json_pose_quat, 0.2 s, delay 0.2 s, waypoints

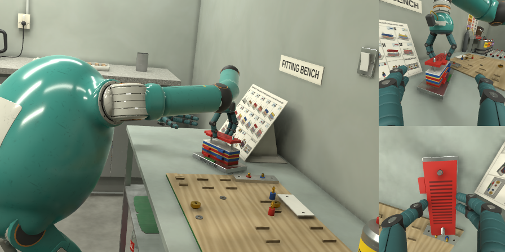R 658 -145 126, 0 0 -100, 99 -17 0, 52, tips 0 -35 146, 12 34 146, -12 34 146. L 621 19 129, 18 -98 -9, -98 -18 0, 126, tips 0 75 145, 12 -74 147, -12 -74 147. Base. Camera -782 -1230 583, 73 64 -24, 67 -73 11
{"right": {"position": [0.658, -0.145, 0.126], "rotation": [0.002, -0.765, -0.643, 0.001], "gripper": 0.052, "thumb": [0.000, -0.035, 0.146], "index": [0.012, 0.034, 0.146], "middle": [-0.012, 0.034, 0.146]}, "left": {"position": [0.621, 0.019, 0.129], "rotation": [0.433, 0.564, -0.474, 0.519], "gripper": 0.126, "thumb": [0.000, 0.075, 0.145], "index": [0.012, -0.074, 0.147], "middle": [-0.012, -0.074, 0.147]}, "base": [0.000, 0.000, 0.000]}

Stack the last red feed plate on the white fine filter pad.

{"right": {"position": [0.658, -0.145, 0.118], "gripper": 0.037, "thumb": [0.000, -0.029, 0.145], "index": [0.012, 0.030, 0.146], "middle": [-0.012, 0.030, 0.146]}, "left": {"rotation": [0.431, 0.565, -0.473, 0.521]}}
